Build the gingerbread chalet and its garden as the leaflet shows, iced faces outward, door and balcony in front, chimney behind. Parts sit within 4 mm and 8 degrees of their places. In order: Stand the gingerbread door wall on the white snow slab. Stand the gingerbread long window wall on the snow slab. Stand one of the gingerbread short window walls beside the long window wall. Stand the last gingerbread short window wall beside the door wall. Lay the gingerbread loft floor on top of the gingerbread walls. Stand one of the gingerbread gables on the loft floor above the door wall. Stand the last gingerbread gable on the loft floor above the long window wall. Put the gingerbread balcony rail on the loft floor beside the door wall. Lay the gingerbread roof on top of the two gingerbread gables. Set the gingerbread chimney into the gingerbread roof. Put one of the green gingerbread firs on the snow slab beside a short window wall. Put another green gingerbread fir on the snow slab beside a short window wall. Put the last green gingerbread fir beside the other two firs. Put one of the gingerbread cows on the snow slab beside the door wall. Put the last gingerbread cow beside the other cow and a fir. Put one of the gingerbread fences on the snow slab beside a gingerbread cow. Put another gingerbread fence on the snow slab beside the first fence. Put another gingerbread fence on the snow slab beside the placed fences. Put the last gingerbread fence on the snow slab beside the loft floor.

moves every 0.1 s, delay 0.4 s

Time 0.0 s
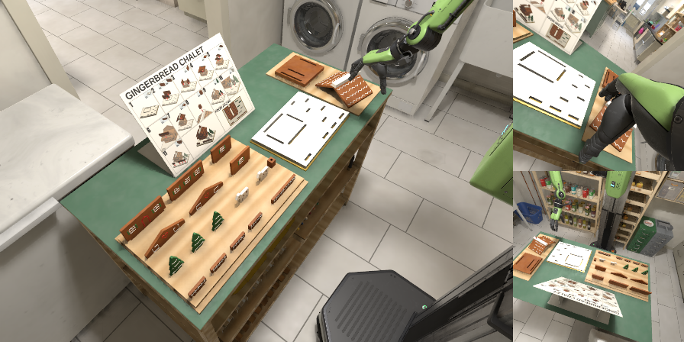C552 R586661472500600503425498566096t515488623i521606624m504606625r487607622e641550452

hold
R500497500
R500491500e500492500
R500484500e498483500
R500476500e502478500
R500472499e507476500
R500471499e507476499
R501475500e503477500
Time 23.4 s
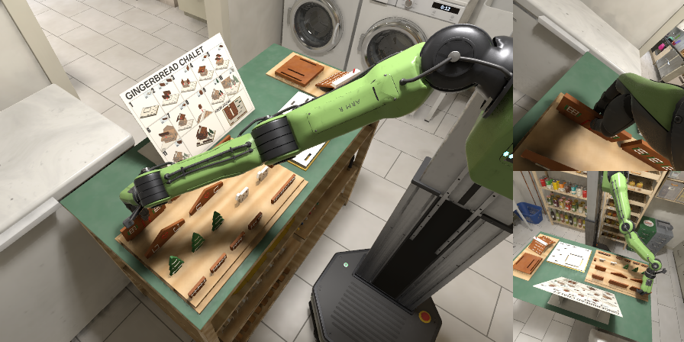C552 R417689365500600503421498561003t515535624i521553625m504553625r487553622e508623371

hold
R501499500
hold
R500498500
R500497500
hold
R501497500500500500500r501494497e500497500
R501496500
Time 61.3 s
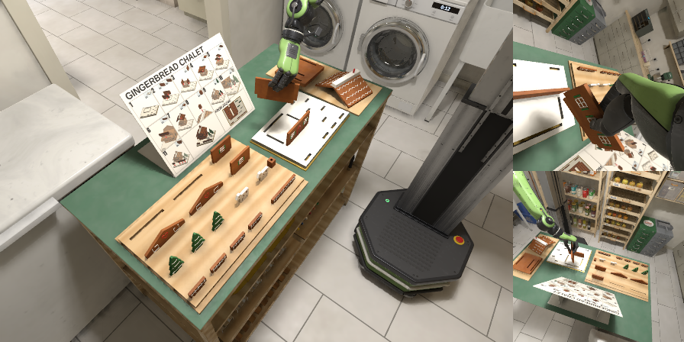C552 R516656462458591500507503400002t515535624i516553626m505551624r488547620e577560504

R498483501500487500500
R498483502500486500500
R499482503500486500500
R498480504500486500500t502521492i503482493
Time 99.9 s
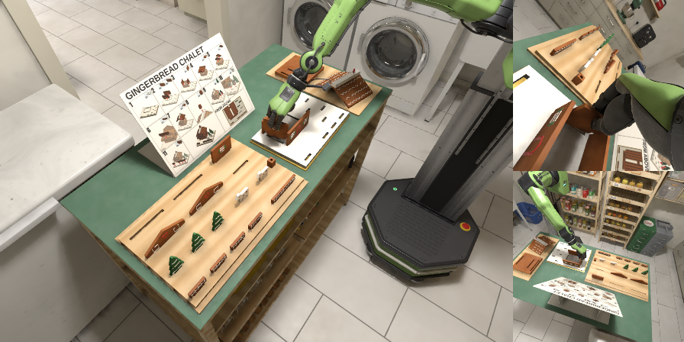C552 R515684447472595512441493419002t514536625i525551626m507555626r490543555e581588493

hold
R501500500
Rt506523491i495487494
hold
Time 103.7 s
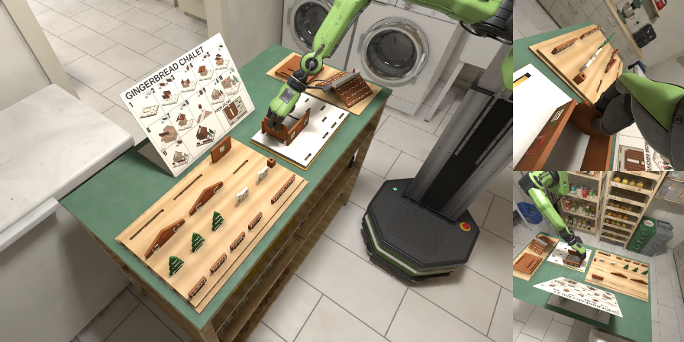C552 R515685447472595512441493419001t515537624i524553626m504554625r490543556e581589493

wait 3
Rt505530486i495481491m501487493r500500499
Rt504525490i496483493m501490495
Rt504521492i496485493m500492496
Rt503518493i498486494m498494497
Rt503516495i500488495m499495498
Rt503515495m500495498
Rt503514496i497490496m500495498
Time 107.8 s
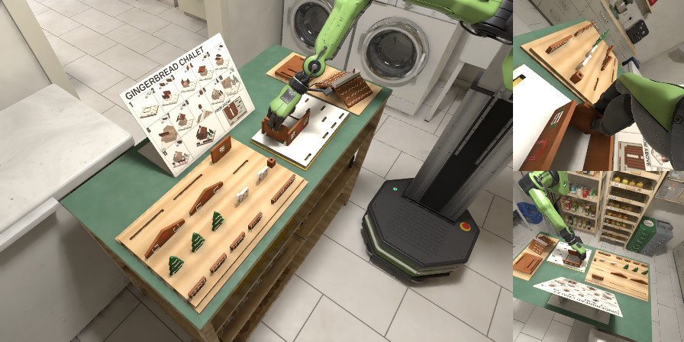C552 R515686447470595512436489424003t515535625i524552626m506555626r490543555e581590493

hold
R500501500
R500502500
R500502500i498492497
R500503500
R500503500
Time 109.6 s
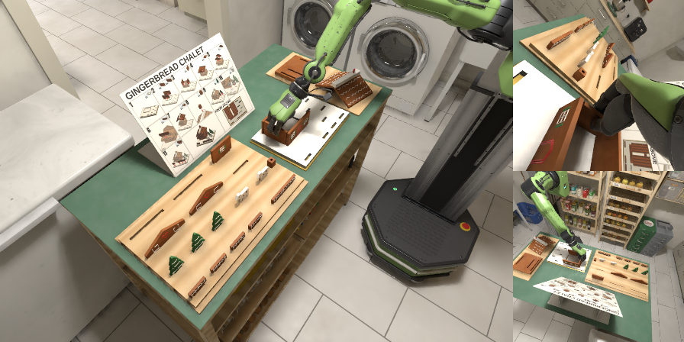C552 R515690447470594512435488425003t515535625i524552626m506555626r490543555e581594493

Rt504512497
Rt504511497i498493497
Rt502505499i499497499m500498499
Rt499500500i500501500m500501500
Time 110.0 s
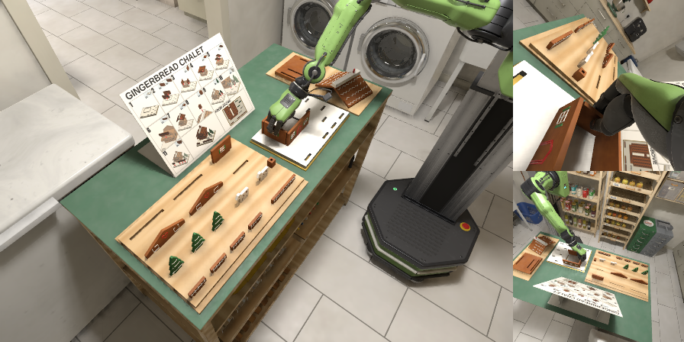C552 R514690447470595512435488425003t515535625i524552626m506555626r490543555e581594493

Rt500498500i500502500m500502500
Rt500497500i500503500m500503500
Rt500496500i500504500m500504500
Rt500492500i499512500m500509500r500499503
Rt500485499i500519499m500516499r500499505
Rt500489499r500499506
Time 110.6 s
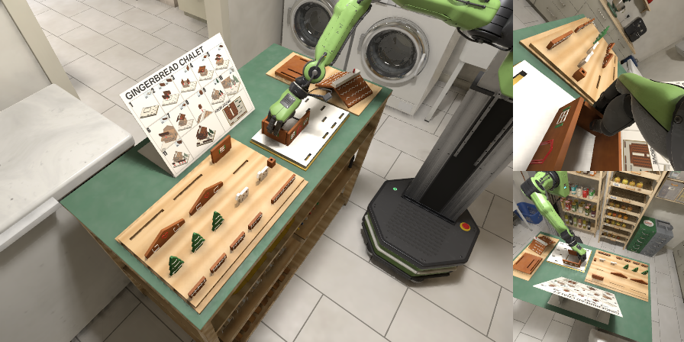C552 R515690447470595512435488425007t515533625i524554626m507556626r490543555e581594493

Rr500499505
Rt500499500i500502500m500503500r500499505
Rr500499504
hold
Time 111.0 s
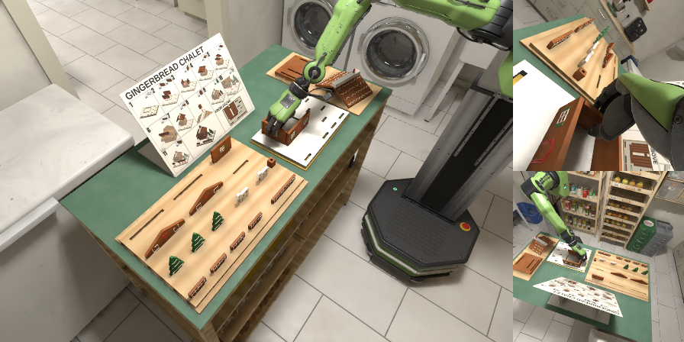C552 R515690447470595512435488425032t515522625i524569626m507569625r490542559e581594493

hold
R500499500
R500496500e500496499
R501491500e500490499
R501485500e500485500
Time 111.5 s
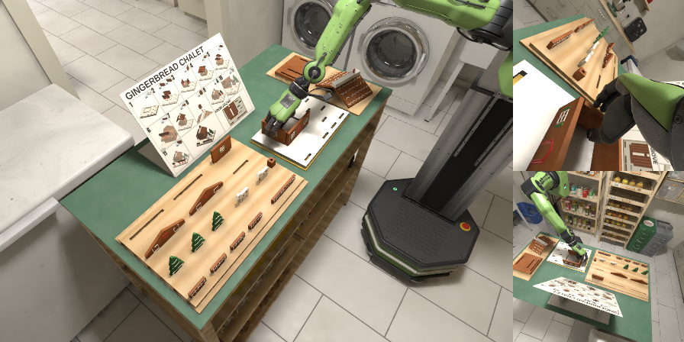C552 R514690447470595512435488425040t515519624i524574625m507574625r490541565e581594493

R501480500e500481501
R501475500e501478503
R501471500e501477505
R501472500e501477504
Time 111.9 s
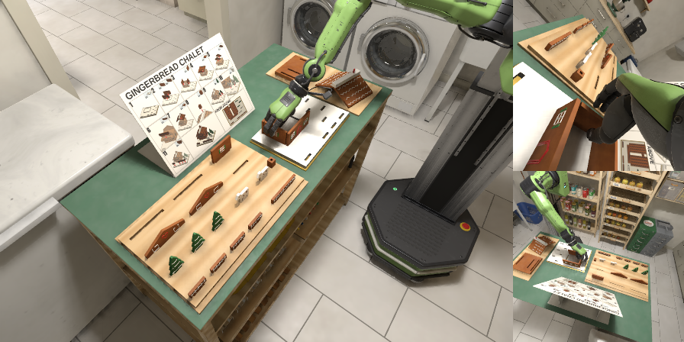C552 R514687447470595512435488425040t515519624i524574625m507574625r490541565e581592493

R501474500e501478502
R501476500e500478500
R501476500e500478501
R501476500e500478501
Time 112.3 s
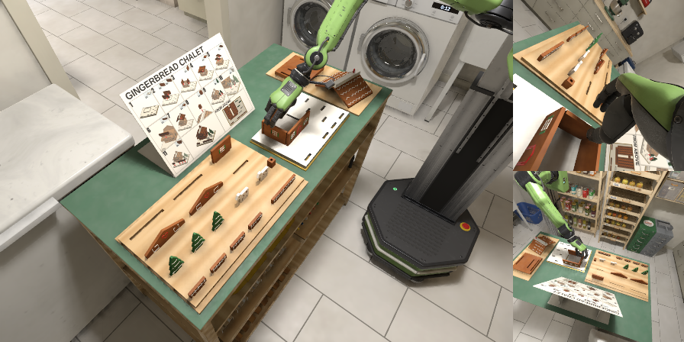C552 R514677447469594511435487425040t515519624i524574625m507574625r490541565e581583494

R501476500e500478500
R501475500e500478501
R501476500e500478501
R501476501e500478501
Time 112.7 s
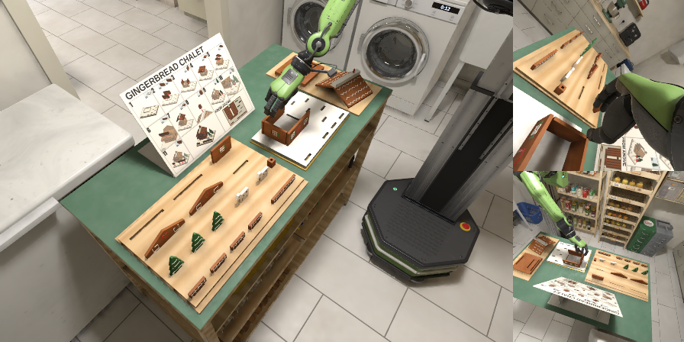C552 R514667447469595511435487425040t515519624i524574625m507574625r490541565e581573494

R501476501e500478501
R501475500e500478501
R501476500e500477500
R501476500e500478500
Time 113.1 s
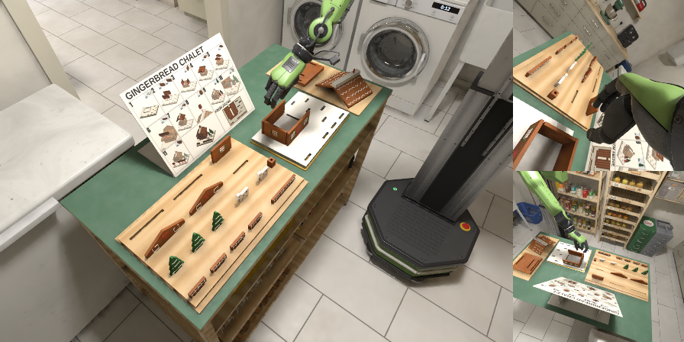C552 R514657447469595511435487425040t515519624i524574625m507574625r490541565e581563494

R501478500e500478499
R501482500e499478495
R501488500e499484496
R500494500e500493498
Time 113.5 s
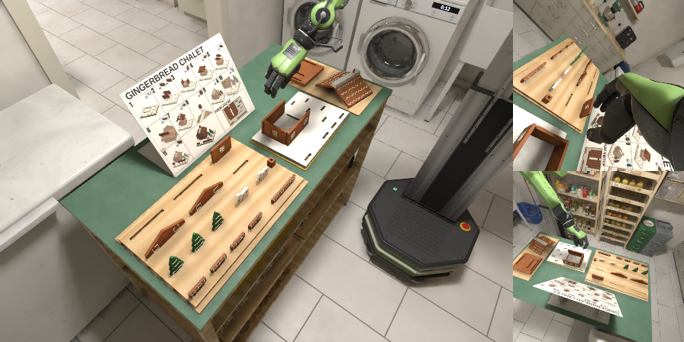C552 R514647447469595511435487425040t515519624i524574625m507574625r490541565e581553494

hold
hold
hold
R500499499
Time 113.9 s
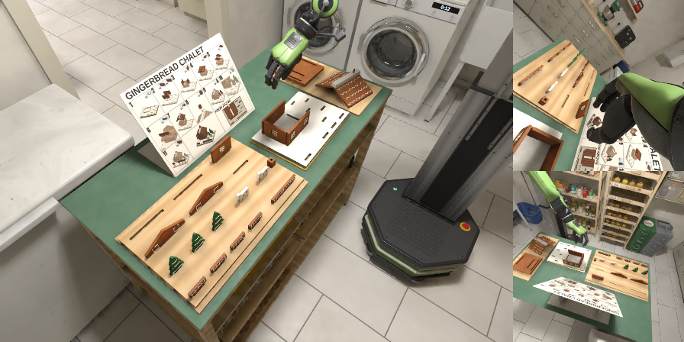C552 R515640447470595512434488425040t515519624i524574625m507574625r490541565e581544493

hold
B505500500
B516500500
B530500500
B543500500
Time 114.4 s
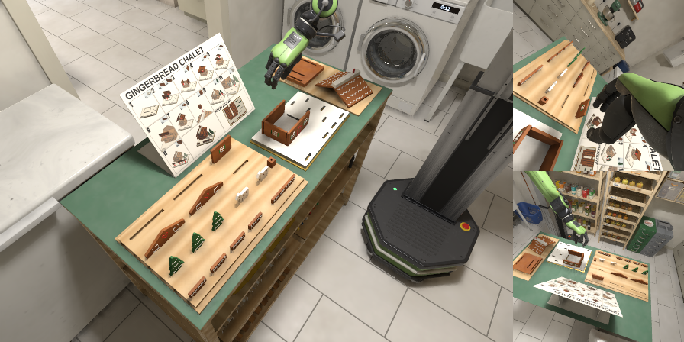C552 R514640447470595512434488425040t515519624i524574625m507574625r490541565e581544493

B553500500
B559500500
B562500501
B560500501
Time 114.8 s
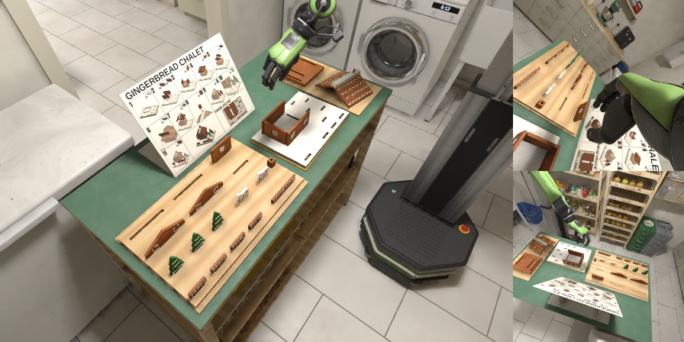C552 R511639443469594511435488425040t515519624i524574625m507574625r490541565e577544488

B555500500
B546500500
B535500500
B522500500
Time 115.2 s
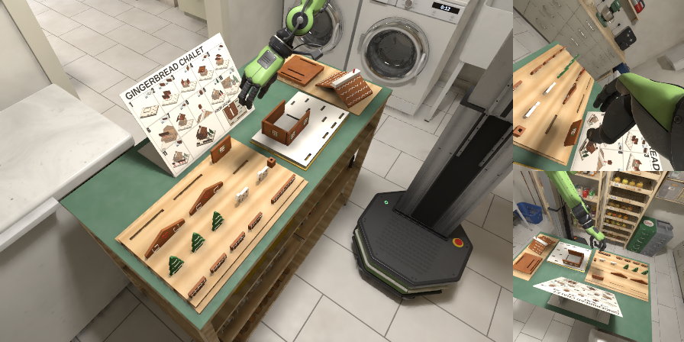C552 R495640423470595512435489425040t515519624i524574625m507574625r490541565e561544469

hold
hold
hold
hold
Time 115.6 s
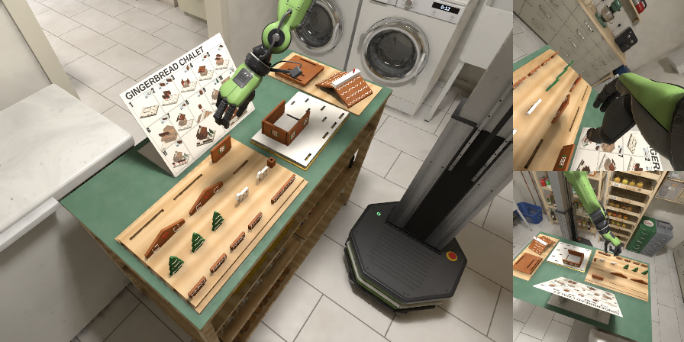C552 R482641406470595512435489425040t515519624i524574625m507574625r490541565e549544453

hold
hold
hold
hold
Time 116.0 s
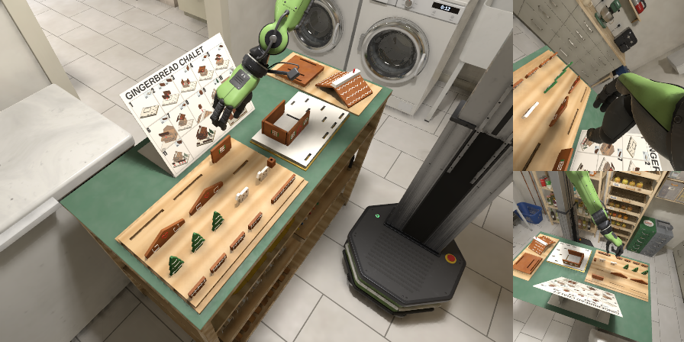C552 R481640406470595512435488425040t515519624i524574625m507574625r490541565e547544451

R503501506498502500500
R505503511496503499500
R507506516494505498500
R509509521492507498500
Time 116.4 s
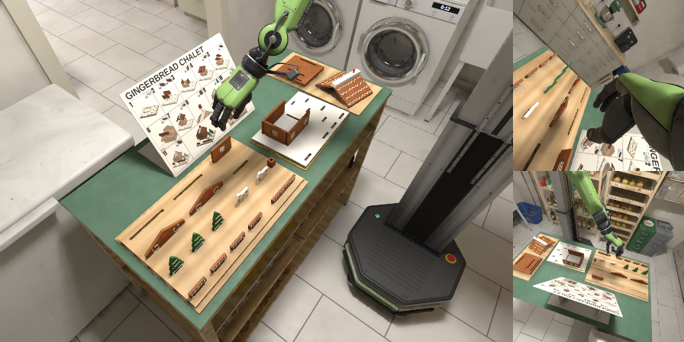C552 R481640405470595512435489425040t515519624i524574625m507574625r490541565e547544451

R511513525490510499500
R511515526489512500500
R510516525489513500500
R507517523489513501500
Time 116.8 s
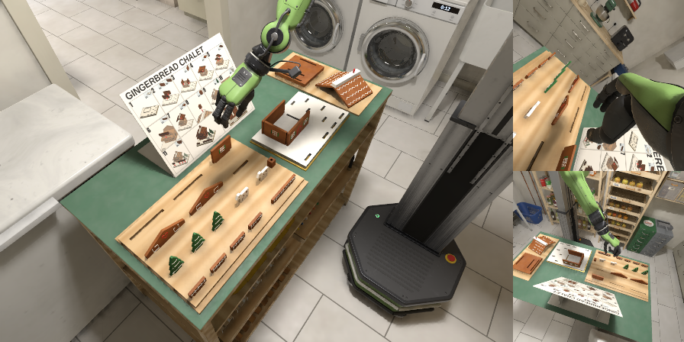C552 R483641409471595508431486429040t515519624i524574625m507574625r490541565e549546458

R505518520490514502500
R503518518491515503500
R501517515493516503500
R499517513494516503500
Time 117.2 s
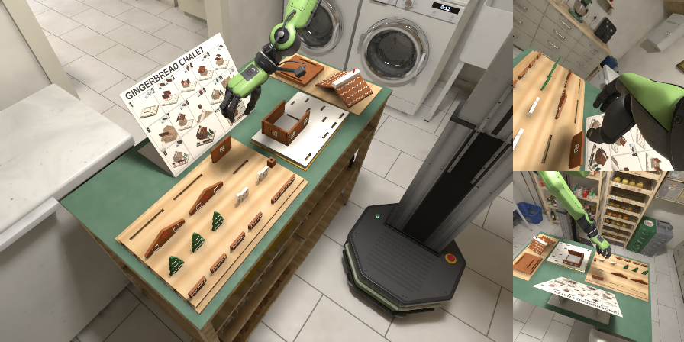C552 R487647420473596498420476444040t515519624i524574625m507574625r490541565e555558475

R497518510495516503500
R494518508496517502500
R492517506497517501500
R490515505497517500500
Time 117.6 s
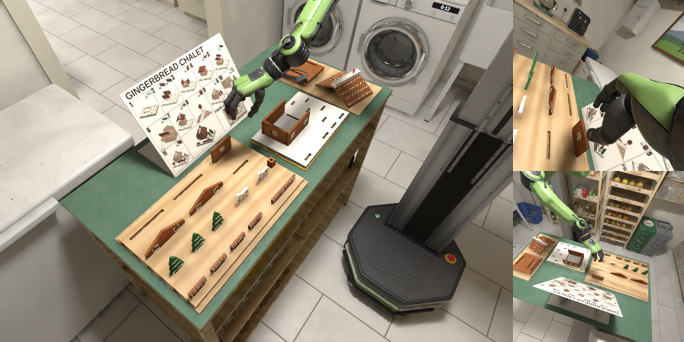C552 R487655428468594491411467467040t515519624i524574625m507574625r490541565e565577486

R488514503498517499500
R486514502499517498500
R485513501499517497500
R485510500499517495500
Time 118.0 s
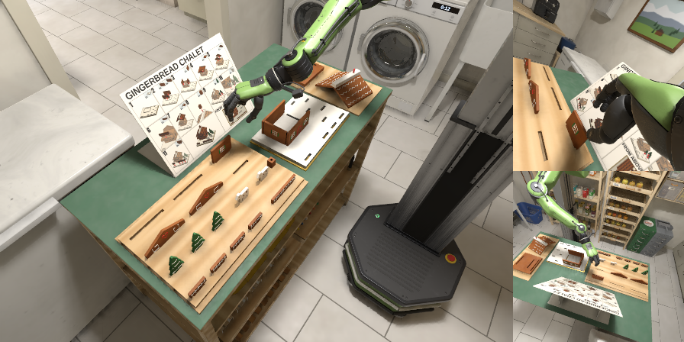C552 R485662432464593494407464492040t515519624i524574625m507574625r490541565e573596486

R484508499500517494500
R484506499500516493500
R485504498499515492500
R487503497499515491500
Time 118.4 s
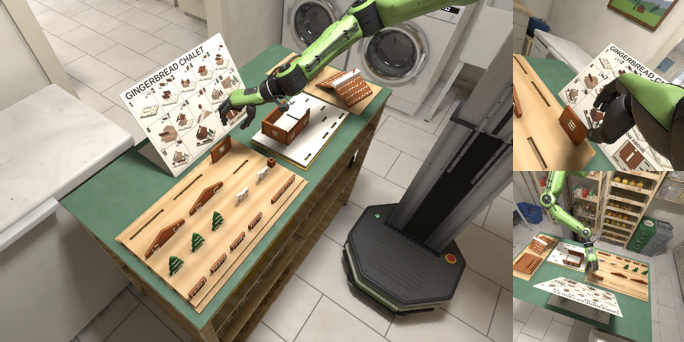C552 R479669433467594500407467516040t515519624i524574625m507574625r490541565e575611475

R488501497498514491500
R489499497497513490500
R492498497497511491500
R495497497497509492500
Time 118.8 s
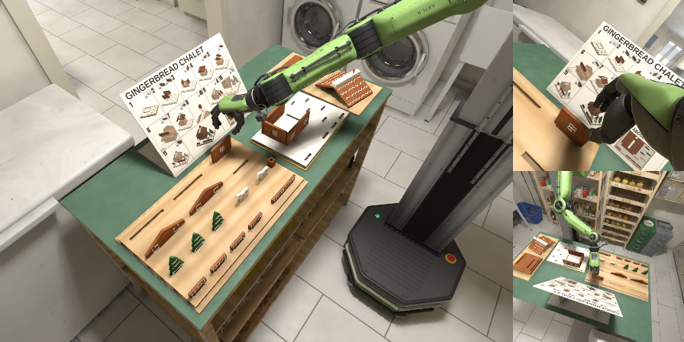C552 R472673432477597506411477539040t515519624i524574625m507574625r490541565e570617458

R498497498498506494500
R499497498498504496500
hold
hold
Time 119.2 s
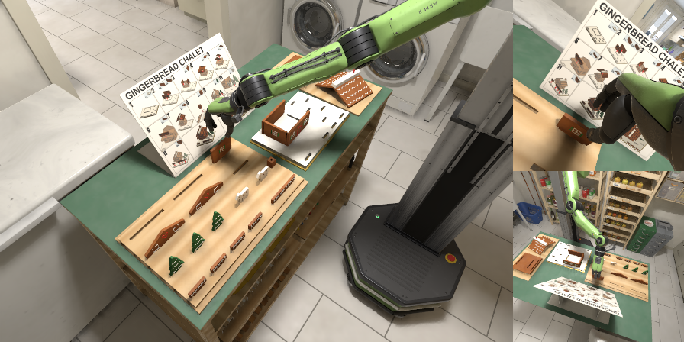C552 R467673431493600505418491556040t515519624i524574625m507574625r490541565e562613441

hold
hold
hold
hold
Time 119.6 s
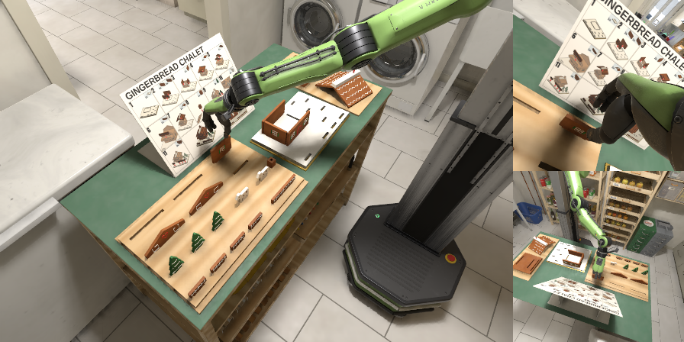C552 R467672430500600502421498562040t515519624i524574625m507574625r490541565e558608435

R500504500e500505500
R500513500e500513500
R501521500e500520499
R500525499e500521498
R500525500e500521498
